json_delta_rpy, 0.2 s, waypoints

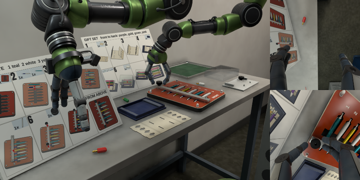R 394 220 61, -6 -6 -100, -78 -62 8, 37, tips 0 -27 145, 12 27 147, -12 26 147. L 120 827 187, 0 0 -100, -99 13 0, 126, tips 0 75 145, 12 -74 147, -12 -74 147. Base. Camera -395 1100 449, 69 -64 -34, -68 -73 -1

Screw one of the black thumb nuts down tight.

{"right": {"position": {"x": 0.8, "y": -0.5, "z": -0.6}, "rotation": {"roll": 0.3, "pitch": -0.1, "yaw": 1.9}, "thumb": {"thumb_x": 0.0, "thumb_y": -0.7, "thumb_z": 0.8}, "index": {"index_x": 0.0, "index_y": -0.3, "index_z": 0.4}, "middle": {"middle_x": 0.0, "middle_y": 0.1, "middle_z": -0.1}}, "left": {"position": {"x": -0.1, "y": 0.4, "z": -0.3}}, "base": {"forward": -0.1, "left": 0.0, "turn_left": 0.0}}
